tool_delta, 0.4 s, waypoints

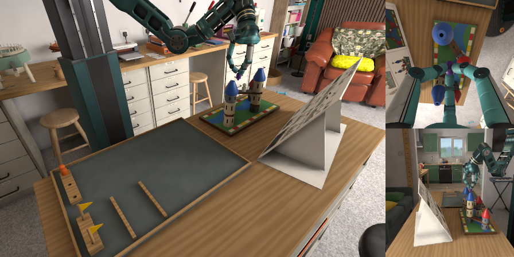R 169 249 759, -7 100 -5, -29 3 96, 9, tips 0 -13 152, 11 7 152, -11 6 152. Base. Camera 470, -1 56 83, 100 2 0

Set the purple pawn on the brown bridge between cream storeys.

R508505585494509499491t500508496i492493495m509495495 B500500500
